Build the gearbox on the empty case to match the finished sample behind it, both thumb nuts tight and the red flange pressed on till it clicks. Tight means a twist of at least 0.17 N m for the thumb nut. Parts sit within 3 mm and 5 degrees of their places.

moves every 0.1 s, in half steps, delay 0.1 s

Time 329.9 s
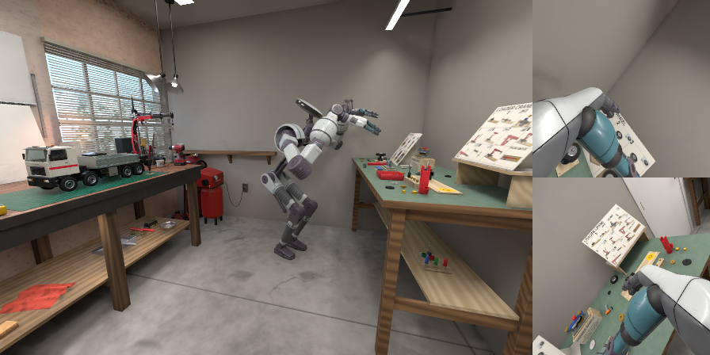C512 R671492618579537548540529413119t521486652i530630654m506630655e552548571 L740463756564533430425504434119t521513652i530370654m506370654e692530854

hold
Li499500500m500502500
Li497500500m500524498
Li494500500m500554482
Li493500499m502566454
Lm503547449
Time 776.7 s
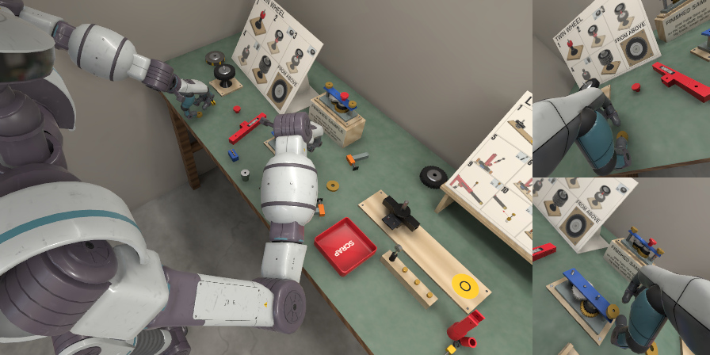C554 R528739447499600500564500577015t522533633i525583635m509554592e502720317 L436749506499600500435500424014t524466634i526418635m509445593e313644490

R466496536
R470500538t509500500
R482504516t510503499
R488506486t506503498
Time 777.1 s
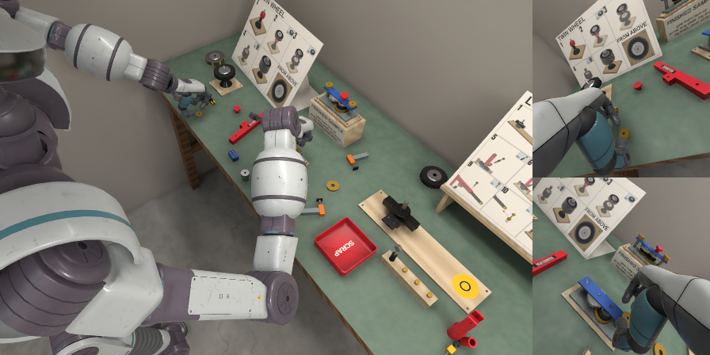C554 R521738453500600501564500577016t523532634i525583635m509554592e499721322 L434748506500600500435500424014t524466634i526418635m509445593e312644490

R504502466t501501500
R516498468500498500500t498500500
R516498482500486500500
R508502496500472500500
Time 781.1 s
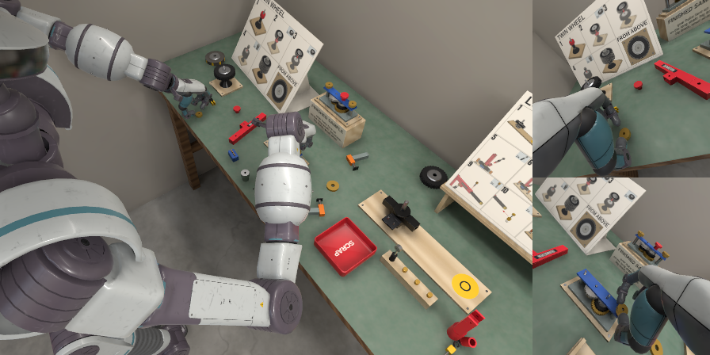C554 R523739447499600501564500577005t521539632i536574635m509555579e501721317 L434749507500600500435500424014t524466634i526418635m509445593e312644490

R498500502498538498500
R504502498498526498500
Rt504519491
hold
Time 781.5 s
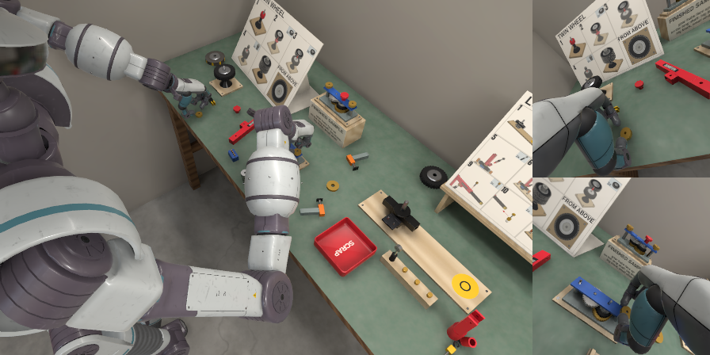C554 R522739449500600500578500562007t522538633i526576637m509556578e496723322 L433749508500600499435500424014t524466634i526418635m509445593e312644490

hold
R502500496500500500500
hold
hold
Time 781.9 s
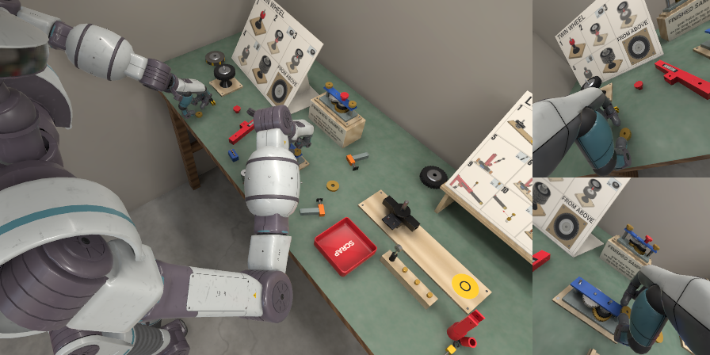C554 R521739449500600500578500562007t521538633i526576637m509556578e496723323 L434749507500600500435500424014t524466634i526418635m509445593e312644490

hold
R500500498500500500500
hold
hold
hold
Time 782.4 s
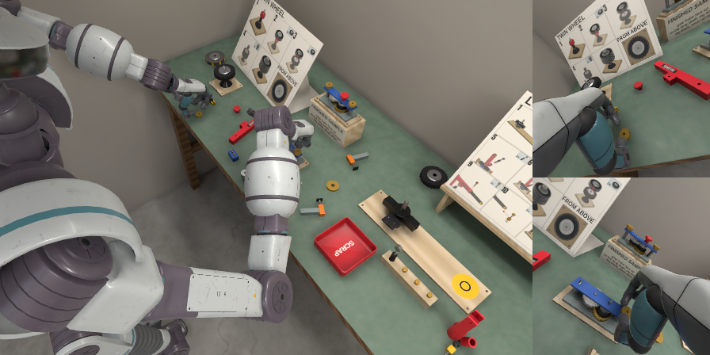C554 R521739449500600500578500563007t521538633i526576637m509556578e496723323 L434749507500600500435500424014t524466634i526418635m509445593e312644490

R500500500
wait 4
Rt503511496i502488494
Rt500501500i500499500
Rt500499500i500501500
hold
Rt500498500i500502500
Rt500498500
Rt500495500i499505500m500500501
Rt501495500i499507499m500499506
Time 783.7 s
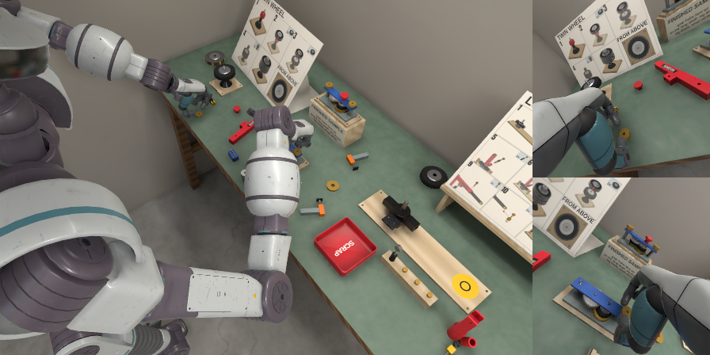C554 R521739449500600500578500563010t521536633i526577637m509556578e496723323 L434749507500600500435500424014t524466634i526418635m509445593e312644490

Rt502497501i499505499m500498509
Rt502500501i500502499m500498509
Rt502501500m500500507
Rt501501500m500501505
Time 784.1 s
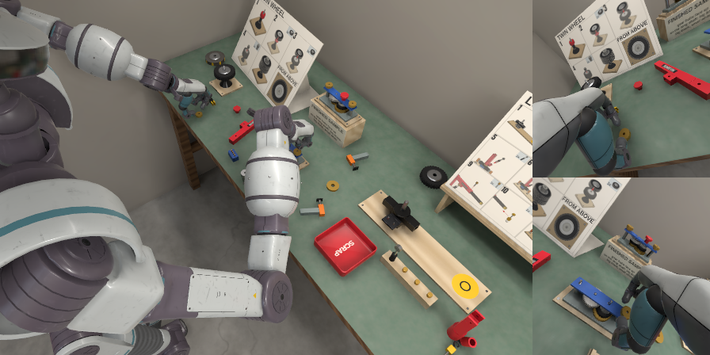C554 R521739449500600500578500563016t523532633i525583636m509554587e496723323 L434749507500600500435500424014t524466634i526418635m509445593e312644490

hold
hold
R512502486498488500500m500500501
R520504474498472500500
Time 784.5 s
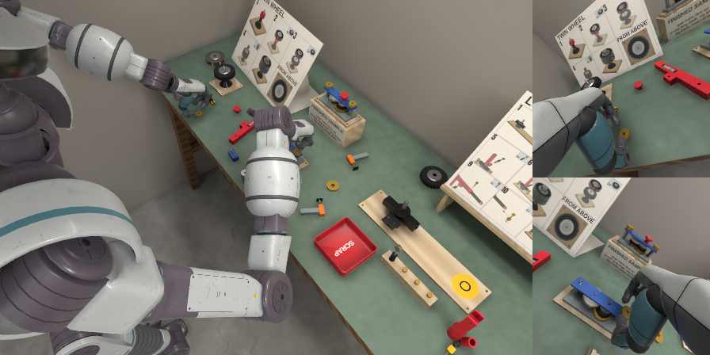C554 R521739449500600500578500563015t524533633i526583635m509555592e496723322 L434749507500600500435500424014t524466634i526418635m509445593e312644490

R520502476500462500500
R510500490500460500500
R504500500500460500500
R502500502500460502500
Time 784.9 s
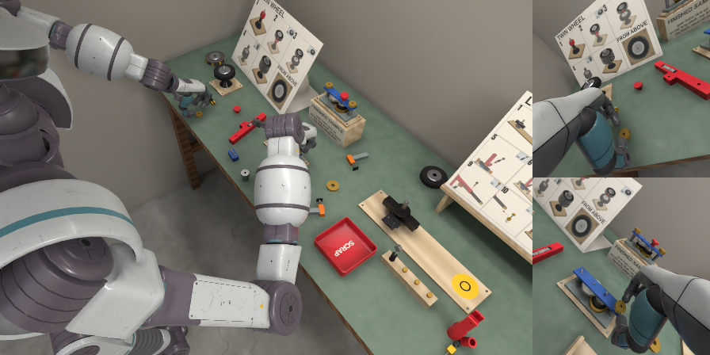C554 R524739446501600499562500579015t524533633i526583635m509554593e501721316 L434748507500600500435500424014t524466634i526418635m509445593e312644490

R502500502500460502500
R502500500502460502500
R502500500502462502500
R502500500500462502500
